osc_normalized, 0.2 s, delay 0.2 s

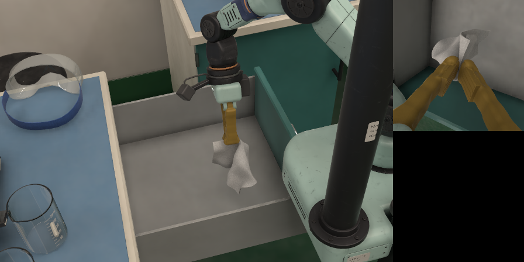R 227 229 167, -37 3 -93, 93 -9 -37, 2. Camera -449 408 889, 70 -11 -71, -23 -97 -7

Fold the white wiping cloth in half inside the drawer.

[-0.044, -0.011, 0.002, 0.015, 0.090, 0.014, 0.89]
